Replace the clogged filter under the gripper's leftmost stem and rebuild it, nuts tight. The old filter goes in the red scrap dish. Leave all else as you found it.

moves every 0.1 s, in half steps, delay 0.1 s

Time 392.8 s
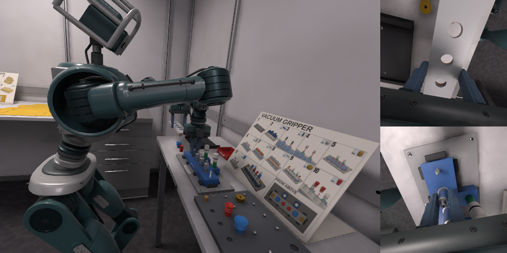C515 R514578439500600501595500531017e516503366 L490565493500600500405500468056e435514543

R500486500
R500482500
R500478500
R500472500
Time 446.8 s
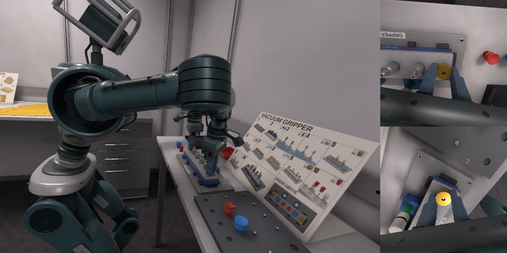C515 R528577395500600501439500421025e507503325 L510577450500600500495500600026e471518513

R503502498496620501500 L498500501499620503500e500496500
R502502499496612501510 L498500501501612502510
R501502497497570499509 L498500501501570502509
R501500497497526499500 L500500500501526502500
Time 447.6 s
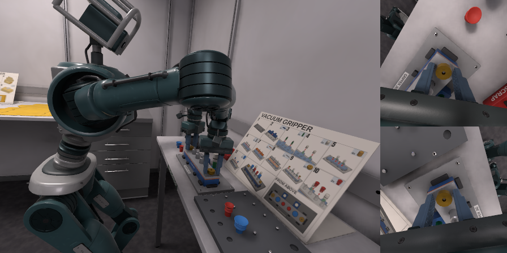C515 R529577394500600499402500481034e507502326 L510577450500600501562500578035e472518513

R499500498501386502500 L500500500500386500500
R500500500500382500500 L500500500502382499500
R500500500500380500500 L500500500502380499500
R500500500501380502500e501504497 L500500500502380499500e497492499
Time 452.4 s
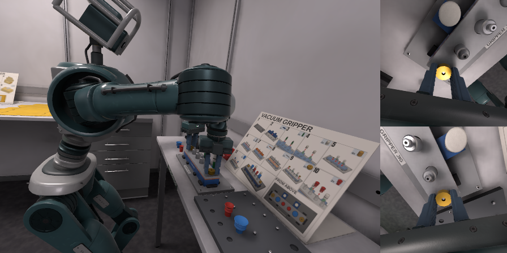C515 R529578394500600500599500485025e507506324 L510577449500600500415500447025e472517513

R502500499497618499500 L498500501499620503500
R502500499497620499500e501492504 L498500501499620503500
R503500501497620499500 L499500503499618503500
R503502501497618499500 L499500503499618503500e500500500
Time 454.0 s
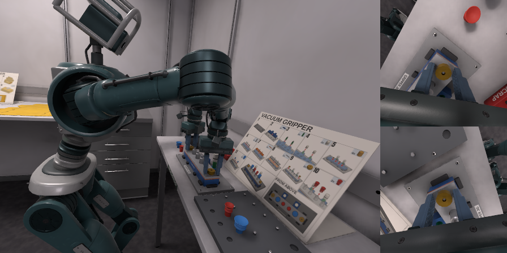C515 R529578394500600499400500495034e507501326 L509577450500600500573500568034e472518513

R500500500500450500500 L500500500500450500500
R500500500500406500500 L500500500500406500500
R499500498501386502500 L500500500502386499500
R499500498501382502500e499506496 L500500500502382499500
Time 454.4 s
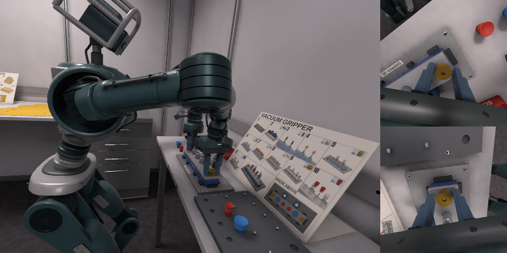C515 R529578394500600499418499442034e507503325 L509577450500600500525500597034e472518513

R500500500501380502500 L500500500502380499500
R498500501500380500500 L500500500500380500500
R500500500500382500500e501506497 L500500500500382500500
R500500500501382502500 L500500500502382499500
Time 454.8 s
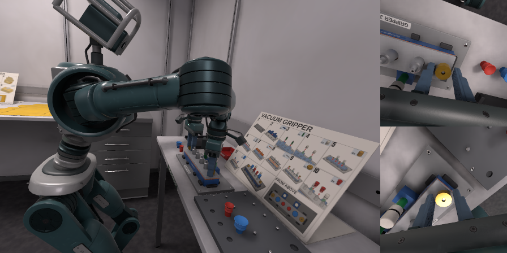C515 R529578394500600499481499402034e507504325 L510577450499600500451499587034e472518513

R502500499501382502500e499502498 L500500500502380499500e501490502
R500500500501380502500 L499500498502380499500
R500500500500380500500 L500500500502382499500
R500500500500382500500 L500500500502382499500
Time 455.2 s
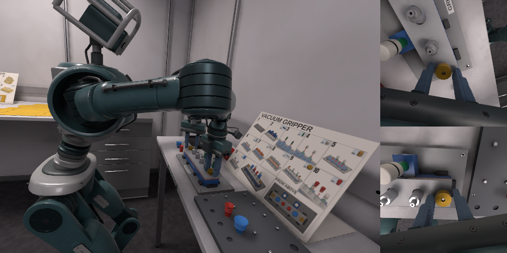C515 R529578394500600499563499423034e507505325 L509577450499600500402499518034e472517513

R500500500501382502500e499506496 L500500500502380499500
R500500500501380502500 L500500500502380499500
R501500502501380502500e499502496 L500500500501382497500
R501500502501380502500 L500500500501382497500
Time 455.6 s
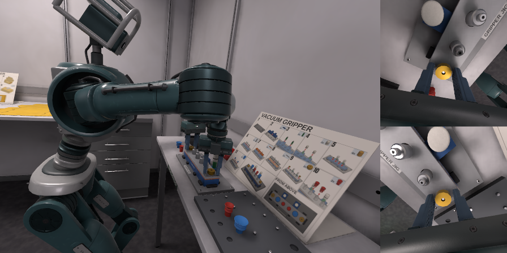C515 R529578394500600499600500499034e507507324 L509577450499600500423499436034e472517513

R500500500501382502500 L500500500502380499500
R500500500500382500500e499502498 L500500500500380500500e500492500
R500500500500380500500 L500500500500382500500
R500500500501380502500 L500500500502382499500
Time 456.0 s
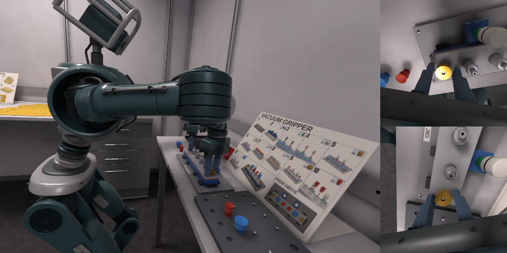C515 R529578394500600499556500583034e507508324 L509577450500600499510499401034e471515513

R500500500501382502500e499504496 L500500500502380499500
R500500500500382500500 L500500500502380499500
R500500500500382500500 L501500502500382500500
R500500500501380502500e500504500 L500500500500382500500
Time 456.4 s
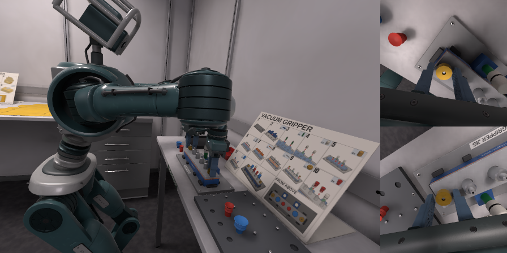C515 R529578394500600500483501599034e507508324 L509577450500600500577500436034e471514513

R500500500501380502500 L500500500502380499500
R500500500500390500500 L500500500502388499500
R500500500500430500500 L500500500500430500500
R500500500500474500500 L500500500500474500500
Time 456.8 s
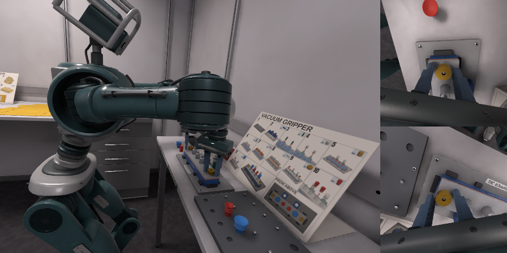C515 R529578394500600500417500555034e507510323 L509577450500600500599500512034e471514513

hold
R500500500500500500500
hold
R500500500500500500483 L500500500500500500483
hold
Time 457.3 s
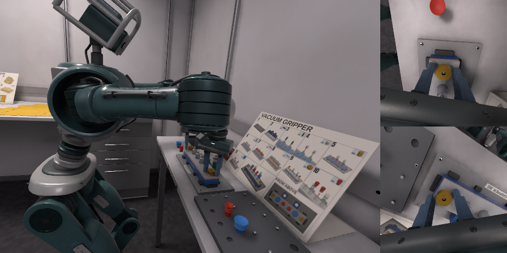C515 R529578394500600500414500551034e508510323 L509577450500600500599500516033e471514513

hold
hold
R502500499500508500500 L500500500500508500500
R502500499500548500500e499492503 L500500500500550500500e500496500
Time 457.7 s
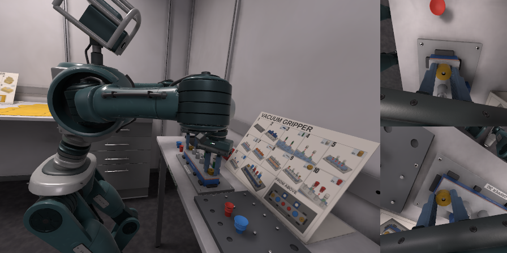C515 R529578394500600500414500552025e508510323 L509577450500600500599500516026e471514513

R502500499500594500500 L500500500498594501500
R502500499499616498500 L500500500498614501500
R502500499499620498500 L500500500499618503500
R500500500499620498500e501492504 L500500500499618503500
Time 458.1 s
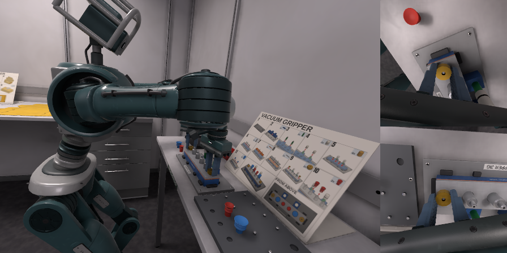C515 R529578394500600500464500593025e507509323 L510577450501600500587499451025e471514513

R500500500497618499500 L499500498499618503500
R500500500497618499500 L497500499499620503500
R500500500497620499500e502492506 L497500499499620503500
R500500500497620499500 L498500501499620503500
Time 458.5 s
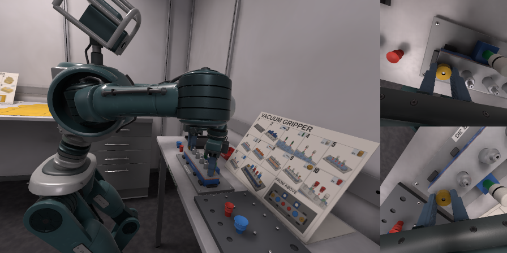C515 R529578394500600500549500587025e507508323 L510577450501600500519499402025e471516513

R500500500497618499500 L498500501499620503500
R500500500497618499500e502492506 L498500501499618503500
R500500500499620498500 L498500501499618503500
R500500500499620498500 L498500501499620503500
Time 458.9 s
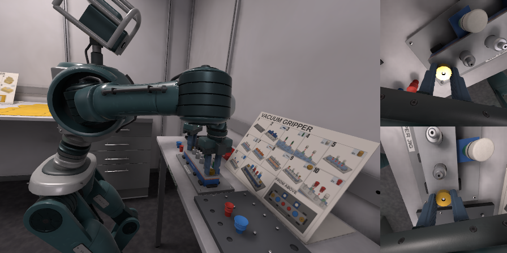C515 R529578394500600500598500518025e507507324 L510578449501600499437500423025e471517513

R501500502499618498500e501492504 L498500501499620503500e501498497
R503500501497618499500 L498500501499618503500
R503502501497620499500 L498500501499618503500
R503502501499620498500 L499500503501620504500
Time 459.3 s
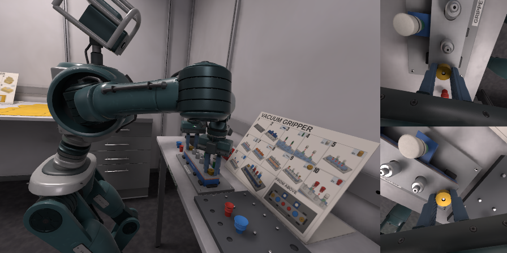C515 R528578394500600500577500436025e507506324 L510578449501600499400500499025e471517513

R503502501499620498500e501492504 L499500503501620504500
R502502499499618498500 L499500503499618503500
R502502499496618498500 L499500503501618502500
R502502499496620498500e501488509 L501500502501620502500
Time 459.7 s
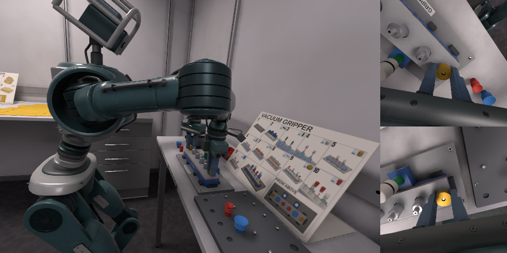C515 R528578394499600500511500401025e507505324 L509578449500600500427500569025e471518513

R502502499497620499500 L501500502501620502500
R502502499497620499500 L501500502501620502500
R502502499497618499500 L501502502501618502500
R502502499497618499500e500488507 L501502502501618502500
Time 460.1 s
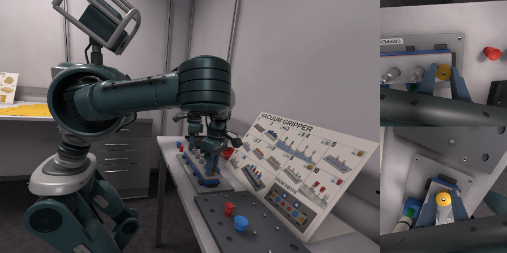C515 R528578395500600500431500428025e507503325 L509578450500600500507500600025e471519513

R502502499497612499510 L500502500501612502510
R502502499497572499509 L500502500501572502509
R500500500498526501500
L500498500501504502500
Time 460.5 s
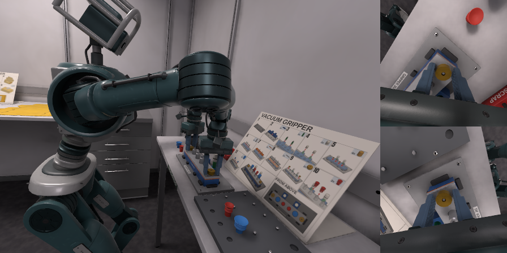C515 R529578394500600500400500493035e507502326 L509578450500600500572500570034e471519513

R500500500500492500500 L500498500500492500500
R500500500500452500500 L500500500500452500500e500492500
R500500500500406500500 L500500500500408500500
R500500500500384500500 L500500500502384499500
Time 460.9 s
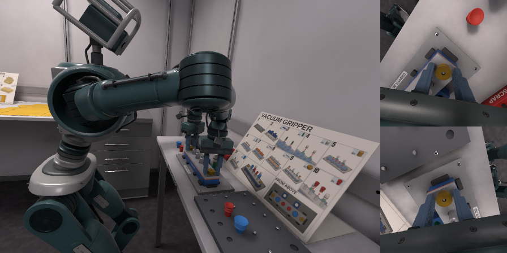C515 R529578394500600499402500481034e507502326 L509578450500600500563500578034e471519513

R499502498501382502500 L500502500502380499500
R500500500501382502500 L500500500502382499500
R500500500500382500500e499504498 L500498500500382500500
R500498500500380500500 L500498500500380500500e498490501
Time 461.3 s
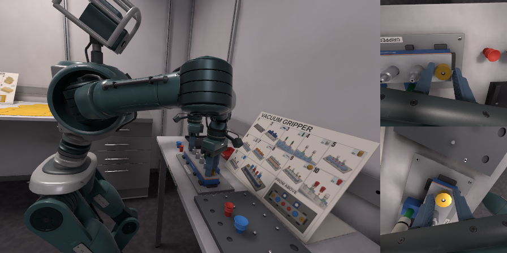C515 R529578394500600499451499413034e507504325 L509578450500600501482499598034e472518513

R500498500501380502500 L500500500502380499500
R502498499501382502500e499504496 L499500498502382499500
R502500499500382500500 L500500500502382499500
R500500500500380500500 L500500500502380499500
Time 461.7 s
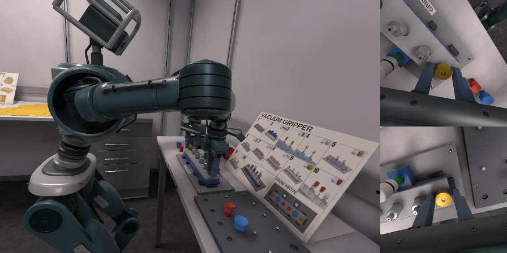C515 R529578394500600499535499406034e507505325 L509578449499600500413499549034e472517513

R498502501501380502500e499506496 L500500500502380499500
R500500500501382502500 L500500500499382498500
R500500500501382502500 L500500500501382497500
R500500500501380502500e500502500 L500500500502382499500
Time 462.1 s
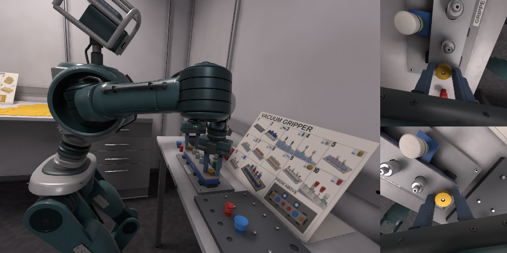C515 R529578394500600499597500477034e507507324 L509578450499600499411499455034e471517513

R500500500500380500500 L502500499502380499500
R500500500500382500500 L500500500500380500500
R500500500501382502500 L500500500500382500500
R500500500501380502500e499504498 L500498500502382499500e501490502
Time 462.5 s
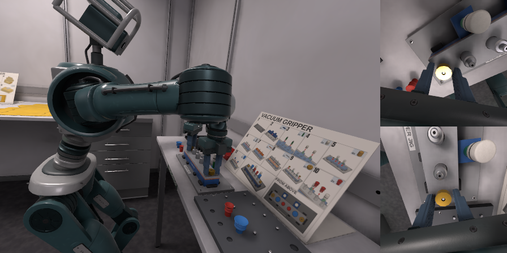C515 R529578394500600499580500560034e507508324 L509578450499600499478499403034e471516513

R501500502500380500500 L500498500502380499500
R500500500500382500500 L500500500502380499500
R500500500501382502500 L500502500502382499500
R500500500501380502500e500500500 L500500500502382499500
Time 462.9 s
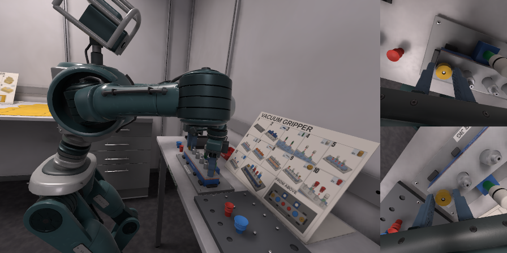C515 R529578394501600499516500599034e507509324 L509577450500600500552500414034e471515513

R500498500500380500500 L500498500500380500500
R500498500500382500500 L500500500500380500500
R500500500501390502500 L500500500502390499500e501488497
R500500500500430500500 L500500500502430499500
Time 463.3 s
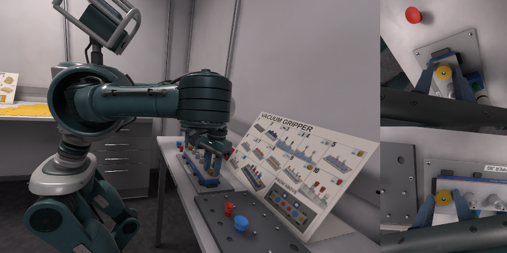C515 R529578394500600500434500575034e507509323 L509577450500600500599500485034e471514513

R500500500500474500500 L500500500500474500500
hold
R500500500500500500500
R500500500500500500483 L500500500500500500483
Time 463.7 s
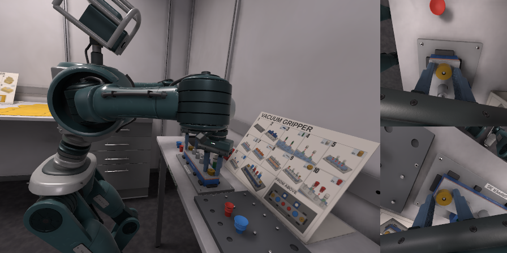C515 R529578394500600500414500551034e507510323 L509578450500600500599500516034e472513512

R500500500
hold
hold
R502500499500508500500 L500500500500508500500
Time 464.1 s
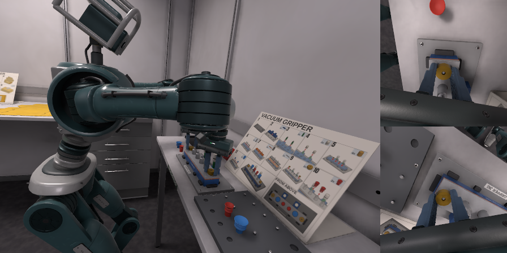C515 R529578394500600500414500551025e508510323 L509577450500600500599500516026e472513512

R502502499499546498500 L500500500500546500500
R502502499499586498500e501494504 L500500500500586500500
R502502499499606498500 L500500500498606501500
R502502499499610498500 L500500500498612501500
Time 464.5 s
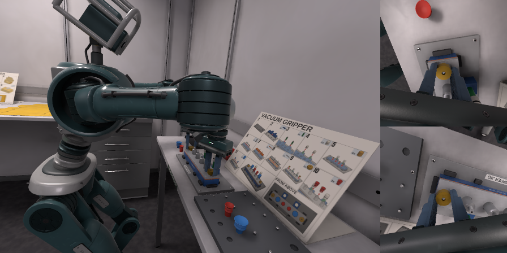C515 R529578394500600500442500581025e507509323 L510578450500600500597500474025e471514513

R500502500497612499500e500492500 L500500500498612501500
R500502500497612499500 L500500500499610503500
R500502500497610499500 L500500500499612503500
R500502500497610499500e501490504 L500500500499612503500
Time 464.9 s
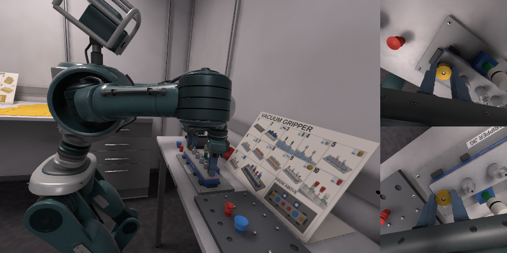C515 R529578394500600500510500600025e507509323 L510578450501600500556500417025e471515513

R500502500497610499500 L500500500499612503500
R500502500497610499500 L498500501499612503500
R500502500497610499500 L498500501499612503500
R500502500497612499500 L498500501499610503500
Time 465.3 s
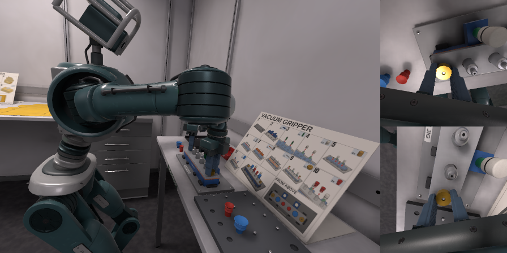C515 R529578394500600500579500562025e507507324 L510578449500600500477500403025e471516513

R500502500497612499500e502492506 L498500501499610503500e502498499
R501502502497610499500 L498500501499612503500
R501502502497610499500 L498500501499612503500
R503502501499610498500e501492504 L498500501499612503500
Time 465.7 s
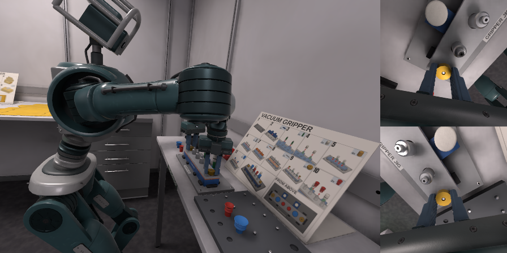C515 R529578394500600500599500485025e507506324 L510578449500600500413500450025e472517513

R503502501499610498500 L498500501499612503500
R503502501499612498500 L498500501499612503500
R503502501499612498500 L498500501499612503500
R503502501499608498500e499490503 L498500501501606504500
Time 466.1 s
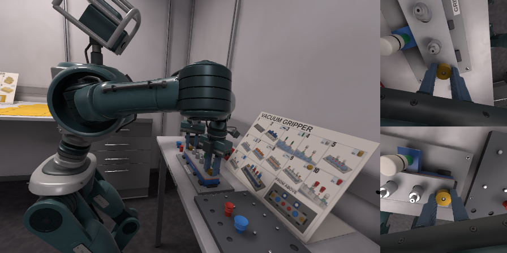C515 R528578394500600500558500418025e507505324 L510578449501600500404501529025e471517513

R502502499499584498500 L498500501501582504500
R500500500500496500500 L500500500500496500500
hold
hold
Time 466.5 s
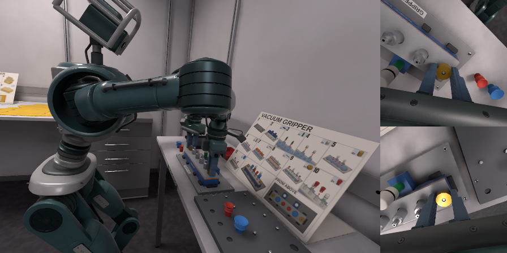C515 R528578394500600500524500403026e507505325 L510578450500600500423500564026e471518513

hold
hold
L500500500500520500500
L501500502500544500500
